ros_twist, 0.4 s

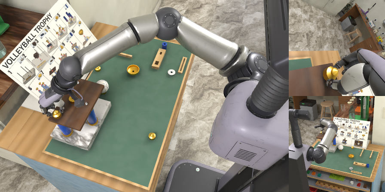R 618 90 178, 0 0 -100, 81 58 0, 9, tips 9 25 104, 14 55 105, 6 38 59, -9 35 52. Base. Camera 207 372 866, 19 -53 -83, -94 -33 -1

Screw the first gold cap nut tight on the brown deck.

twist: {linear: {x: 0.000, y: 0.000, z: 0.000}, angular: {x: 0.00, y: 0.00, z: 0.00}}
gripper: {position: 0.017}
thumb: {thumb_x: -0.007, thumb_y: -0.045, thumb_z: 0.009}
index: {index_x: -0.006, index_y: 0.045, index_z: 0.010}
middle: {middle_x: 0.000, middle_y: 0.000, middle_z: 0.000}
ring: {ring_x: 0.000, ring_y: 0.000, ring_z: 0.000}
cmd_vel: {linear: {x: 0.000, y: 0.000}, angular: {z: 0.000}}
